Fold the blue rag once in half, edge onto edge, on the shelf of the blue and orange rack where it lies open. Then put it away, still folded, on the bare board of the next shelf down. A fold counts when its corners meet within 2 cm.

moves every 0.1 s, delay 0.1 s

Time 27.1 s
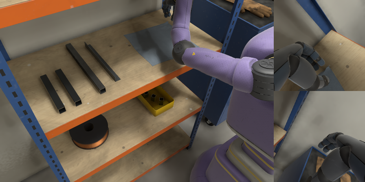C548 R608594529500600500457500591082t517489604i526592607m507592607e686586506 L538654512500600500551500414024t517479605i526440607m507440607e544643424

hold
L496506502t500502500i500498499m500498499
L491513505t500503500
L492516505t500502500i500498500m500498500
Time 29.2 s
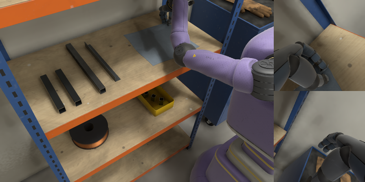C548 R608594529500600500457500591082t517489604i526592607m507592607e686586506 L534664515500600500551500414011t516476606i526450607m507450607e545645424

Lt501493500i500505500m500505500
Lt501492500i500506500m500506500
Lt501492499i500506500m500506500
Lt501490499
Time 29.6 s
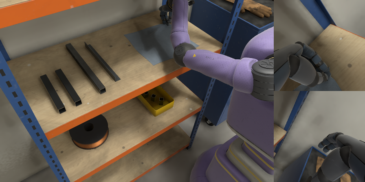C548 R608594529500600500457499591082t517489604i526592607m507592607e686586506 L534663515500600500551500414001t516472607i526456607m507456607e545645424

Lt500490499
Lt502484495i500508495m500505497
Lt503472488i500516490m500510494
Lt505464481i500522485m500513492
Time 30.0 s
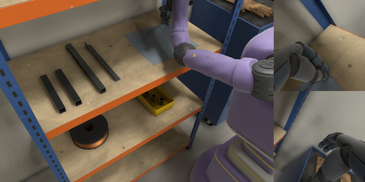C548 R608594529500600500457500591082t517489604i526592607m507592607e686586506 L534663515500600500551500414000t516469607i526458607m507458607e545645424

L501501497t505465482i500521486
L501496496e497496499
L502490496
L502484495
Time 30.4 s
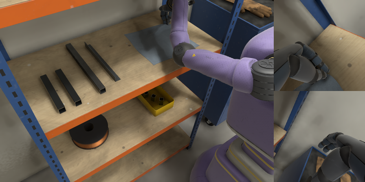C548 R608595529500600500457500591082t517489604i526592607m507592607e686586506 L534663515500600500552500414000t516467606i526459607m507459607e545645424

L502483495t504471484
L502485496m500510494
L502488497
hold
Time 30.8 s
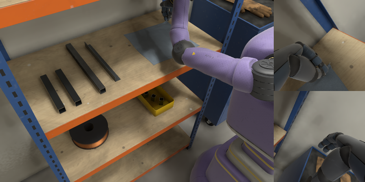C548 R608594529500600500457499591082t517489604i526592607m507592607e686586506 L535656513500600500552500414000t517463605i526461606m507461606e544642424

Lt500501500i500495500m500495500
hold
hold
Lt502484494i500509495m500505498
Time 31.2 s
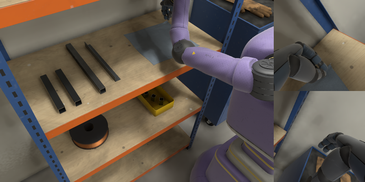C548 R608594529500600500457500591082t517489604i526592607m507592607e686586506 L535656513500600500552500414000t517464606i526456606m507456606e544642424

Lt502485494m500505498
Lt502490496i500505497m500502499
Lt501502498i500496499m500493500
Lt500513500i500487501m500488501
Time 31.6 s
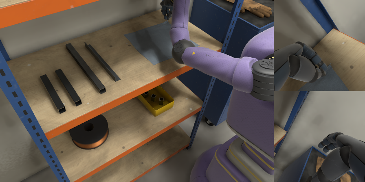C548 R608594529500600500458500591082t517489604i526592607m507592607e686586506 L535656513500600500552500414000t517462605i526457606m507457606e544642424

Lt500515500i500486501m500490500
Lt500512501i500491501m500491501
hold
hold
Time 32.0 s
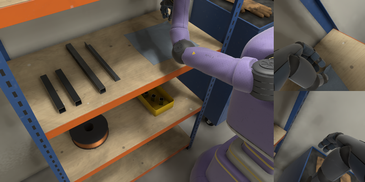C548 R608594529500600500458500591082t517489604i526592607m507592607e686586506 L535656513500600500552500414016t517476605i526444607m507444607e544642424

hold
L498502503t500500501
L495507510
L495511511
L497512508t500499500
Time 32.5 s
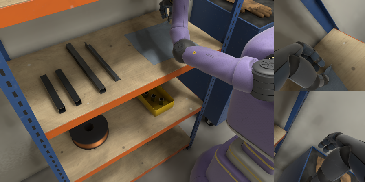C548 R608594529500600500458499591082t517489604i526592607m507592607e686586506 L534658515500600500552500414019t517477606i526443607m507443607e545641426

L498512503
L500512500
L500508499
hold
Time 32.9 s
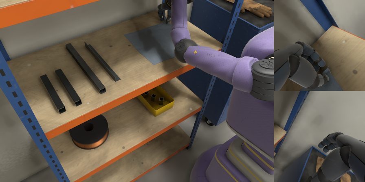C548 R608594529500600500457500591082t517489604i526592607m507592607e686586506 L532663518500600500552500414018t517476606i526443607m507443607e546643426

hold
Lt500497500i500503500m500503500
Lt500494500i500506500m500506500
hold
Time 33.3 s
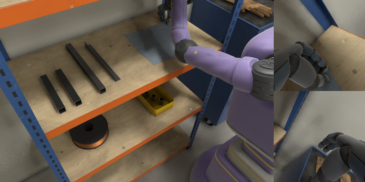C548 R608594529500600500458500591082t517489604i526592607m507592607e686586506 L532663518500600500551500414017t517477606i526443607m507443607e547643426

Lt500494500i500506500m500506500
Lt500494500i500506500m500506500
Lt500494500i500506500m500506500
Lt500494500i500506500m500506500
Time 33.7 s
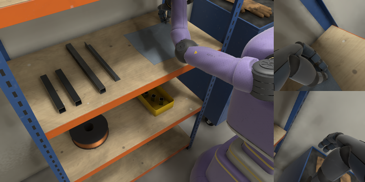C548 R608594529500600500458500591082t517489604i526592607m507592607e686586506 L532663518500600500551500414004t517471606i526451607m507451607e547643426

Lt500493500i500506500m500506500
Lt500493499i500505499m500504499
Lt502483494i500511495m500507497
Lt503471487i500518489m500512494
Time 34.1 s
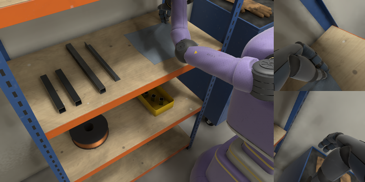C548 R608594529500600500458500591082t517489604i526592607m507592607e686586506 L532663518500600500551500414000t516468607i526455608m507455608e547643427

Lt504465482i500523485m500514492
Li500522485
hold
Li500521486
hold
hold
hold
L500502498
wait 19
L501497497
L501492495
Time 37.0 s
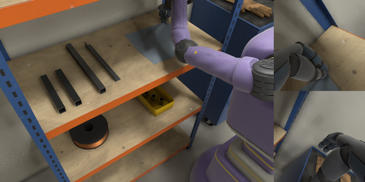C548 R608594529500600500457500591082t517489604i526592607m507592607e686586506 L532663518500600500551500414000t515465606i526457607m507457607e547643426

L502486495
L502483494
L502484495
L502487495
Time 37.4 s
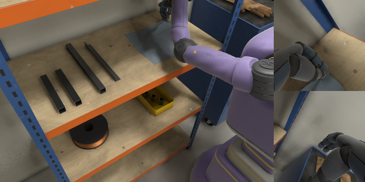C548 R608594529500600500457500591082t517489604i526592607m507592607e686586506 L533658516500600500552500414000t515465606i526457607m507457607e546642426

L502492497
L501496498
hold
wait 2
L504493493500501500500
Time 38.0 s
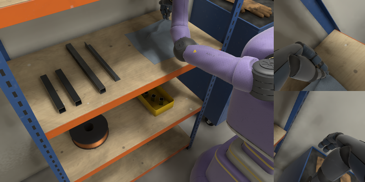C548 R608594529500600500458500591082t517489604i526592607m507592607e686586506 L533656516500600500552500414000t515465606i526457607m507457607e545640426

L507486487500502500500
L510479482500503500500
L513476479500503500500
L514474477500503500500
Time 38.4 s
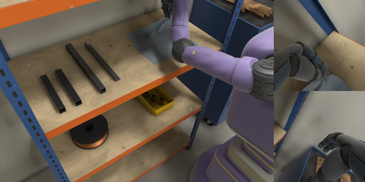C548 R608594529500600500457500591082t517489604i526592607m507592607e686586506 L536651511500600500549500413000t515465606i526457607m507457607e543640424

L514475476500503500500
L515476476500504500500e491495492
L517481475500505500500
L519492474500507500500
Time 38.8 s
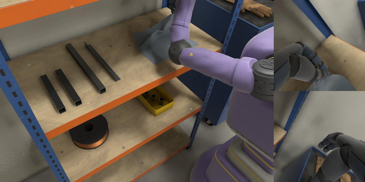C548 R608594529500600500457500591082t517489604i526592607m507592607e686586506 L543640502499600501544501410000t515465606i526457607m507457607e539639421

L520504474500509499500
L520515477499509499500
L519520480499508500500
L516519484500507500500
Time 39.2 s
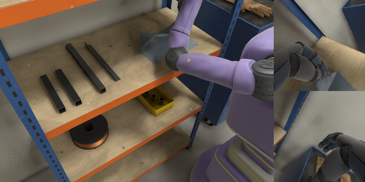C548 R608594529500600500457500591082t517489604i526592607m507592607e686586506 L551642491500600501533501406000t515465606i526457607m507457607e536645415

L511514488500506500500
L506507493
hold
hold
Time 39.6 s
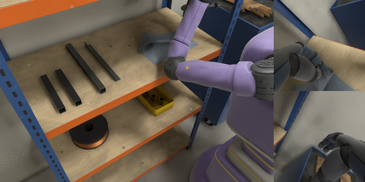C548 R608594529500600500457500591082t517489604i526592607m507592607e686586506 L556648486499600500525501403000t515465606i526457607m507457607e535651411

hold
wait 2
L500500495
L498501490
L496501487e493501489
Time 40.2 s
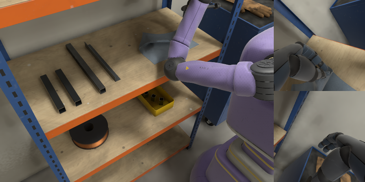C548 R608594529500600500457500591082t517489604i526592607m507592607e686586506 L556649485500600500525500403000t515465606i526457607m507457607e535651411

L497501488e491498488
L499500493
hold
hold
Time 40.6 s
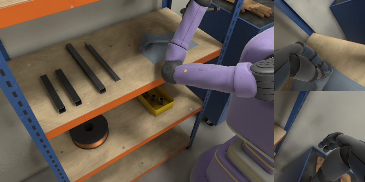C548 R608594529500600500458500591082t517489604i526592607m507592607e686586506 L555650481500600500525500403000t515465606i526457607m507457607e532651406

L500498499
hold
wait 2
L501489499e496489501
L501479499e493479502
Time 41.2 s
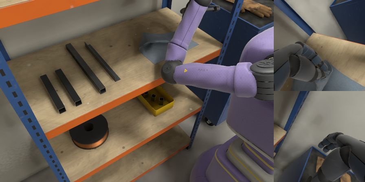C548 R608594529500600500457500591082t517489604i526592607m507592607e686586506 L555649481500600500525500403000t515465606i526457607m507457607e532651406

L501479498502502500500e495483501
L504488498503503500500
L507504497506506501500
L510519496508508502500
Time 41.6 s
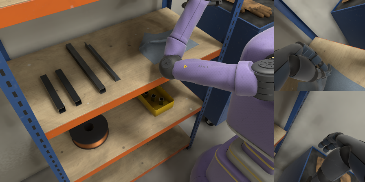C548 R608594529500600500457499591082t517489604i526592607m507592607e686586506 L555643481500600504522504403000t515465606i526457607m507457607e530645407

L511526495509509502500
L511525495510509501500
L509522493511506501500
L508518491511502501500
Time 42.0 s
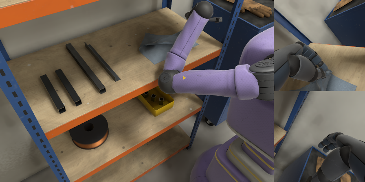C548 R608594529500600500457500591082t517489604i526592607m507592607e686586506 L560654480498598518509518402000t515465606i526457607m507457607e530655398

L508516490512501501500
L507513490512500501500t505468483m500512493
L504507492t504475488i500514490m500508495
L502501495502500500500t502490496i500504497m500500498
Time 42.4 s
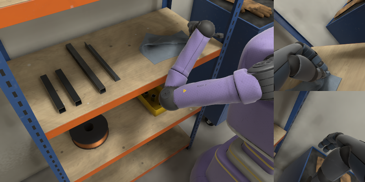C548 R608594529500600500457500591082t517489604i526592607m507592607e686586506 L563661476497594534508534406000t515466606i526457607m507457607e530664386

L501498498t501505499i500492499m500492500
L501498498t501504500i500495500m500495500
L501498497t501510500i500490500m500490500
L501498496t500506500i500494500m500494500
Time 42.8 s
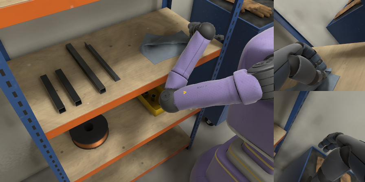C548 R608594529500600500458500591082t517489604i526592607m507592607e686586506 L563661475497594535508535407002t517469606i526451607m507451607e530665384

L502498495498500500500t500505500m500495500
L504499494496500500500m500499500
L507499490493500500500t500501500
L509499486490500499500
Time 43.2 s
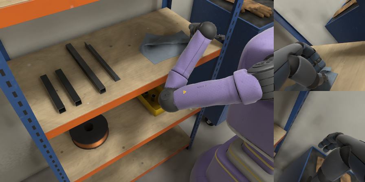C548 R608594529500600500457500591082t517489604i526592607m507592607e686586506 L564661473497595530508531405014t517474606i526445607m507445607e530664384

L509499485488500499500
L509496486489500499500t500503500i500497500m500497500
L507484490493500500500
L503474495t500505500i500495500m500495500
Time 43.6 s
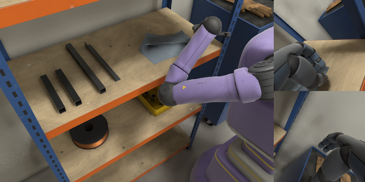C548 R608594529500600500457500591082t517489604i526592607m507592607e686586506 L567660467498599516508516402015t517475606i526445607m507445607e529661388

L501472498
L501476499
L501486499
hold
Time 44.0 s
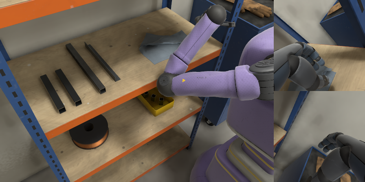C548 R608594529500600500457500591082t517489604i526592607m507592607e686586506 L568649466498599514508514401024t517480606i526440607m507440607e528655395

hold
L492499503500502500500
L481500507499504500500
L469502510498505500500
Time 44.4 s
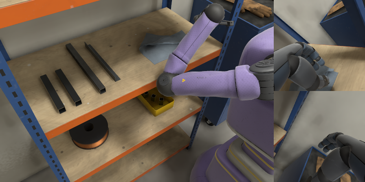C548 R608594529500600500457500591082t517489604i526592607m507592607e686586506 L565649467498599514506514401024t517480606i526440607m507440607e528654394

L461503512497507500500
L457502514497508501500
L457502515497508501500
L457502515497508501500
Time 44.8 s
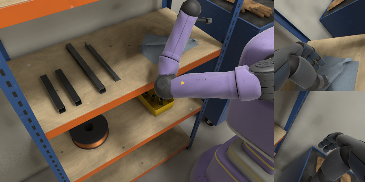C548 R608594529500600500457499591082t517489604i526592607m507592607e686586506 L548650473500600509496509401024t517480606i526440607m507440607e525652390

L456502515497508501500
L457502514497507501500
L457502514497507501500
L458502515497508501500
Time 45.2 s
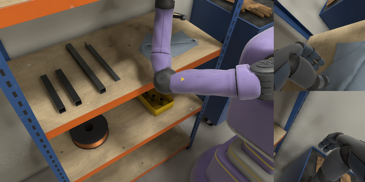C548 R608594529500600500457499591082t517489604i526592607m507592607e686586506 L528652479500600505485505401024t517480606i526440607m507440607e525648392

L460503514497508501500
L468502511498506501500
L478500507498504501500
L489499503
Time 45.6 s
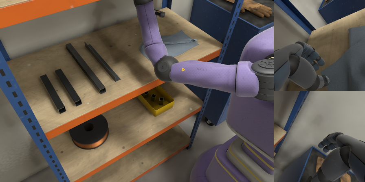C548 R608594529500600500457500591082t517489604i526592607m507592607e686586506 L512653485500600501475501403024t517480606i526440607m507440607e526642400

hold
hold
hold
L502504504500500500500
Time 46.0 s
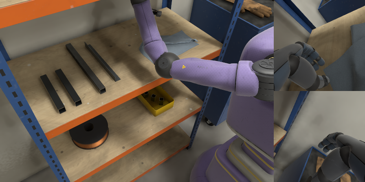C548 R608594529500600500457499591082t517489604i526592607m507592607e686586506 L510653485499600500474500404024t517480606i526440607m507440607e526639402

L503509509500501500500
L504513512
L505514511500501500500
L504513507500501500500
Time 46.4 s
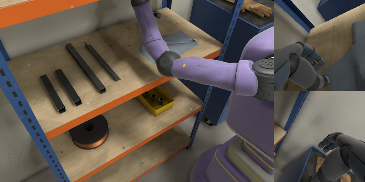C548 R608594529500600500458500591082t517489604i526592607m507592607e686586506 L511658489500600500473500404024t517480606i526440607m507440607e528640405

L502511503
L501510500
L501509499
L501504499
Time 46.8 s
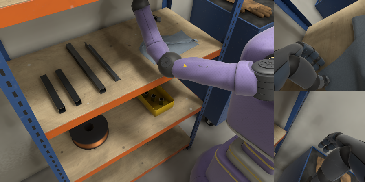C548 R608594529500600500457500591082t517489604i526592607m507592607e686586506 L511663491500600500472500404025t517480606i526440607m507440607e529642406

L501503499500500500500
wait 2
L501502498
L501501498t500493500i500505500m500505500
hold
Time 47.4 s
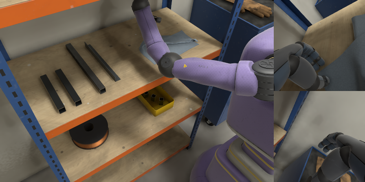C548 R608594529500600500458500591082t517489604i526592607m507592607e686586506 L511663491499600500472500404025t517480606i526440607m507440607e529643406

Li500505500m500505500
Lt500494500i500505500m500505500
Lt500495500i500505500m500505500
Lt500495500i500505500m500505500
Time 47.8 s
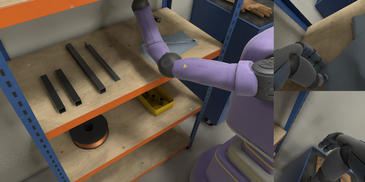C548 R608594529500600500457500591082t517489604i526592607m507592607e686586506 L511663491499600500472500404013t516474606i526446607m507446607e529643406

Lt500494500i500505500m500505500
Lt500494500i500505500m500505500
Lt501493500i500506500m500506500
Lt501493500i500506500m500506500
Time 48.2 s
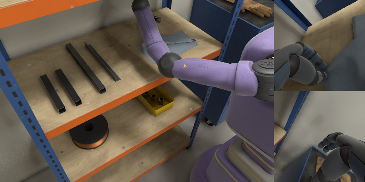C548 R608594529500600500457499591082t517489604i526592607m507592607e686586506 L511663491499600500472500404003t516470606i526451607m507451607e529643406

Lt501493499i500506499m500506499
Lt501490497i500506497m500504498
Lt502478491i500513492m500508495
Lt504468484i500520487m500512493
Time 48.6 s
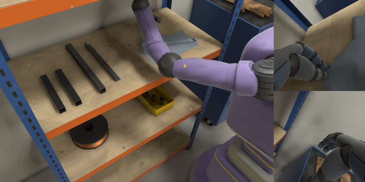C548 R608594529500600500458500591082t517489604i526592607m507592607e686586506 L511663491499600501472500404000t516467607i526455607m507455607e529643406

Lt504466482i500521486m500513493
Lt504468483i500520487m500512494
L501501498
L502496498
L504491498
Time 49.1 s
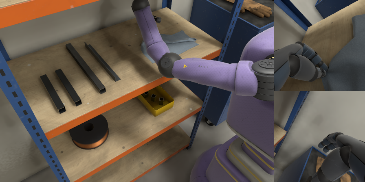C548 R608594529500600500457500591082t517489604i526592607m507592607e686586506 L511663491500600501472500404000t517463606i526457606m507457606e529643406

L505487497
L506484497
L506484497
L505487498
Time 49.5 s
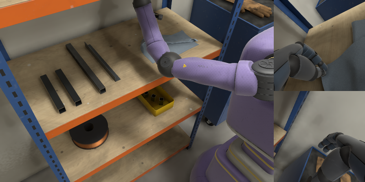C548 R608594529500600500457500591082t517489604i526592607m507592607e686586506 L513659490500600500472500404000t518462606i526457606m507457606e529642406

L504492499
hold
hold
hold
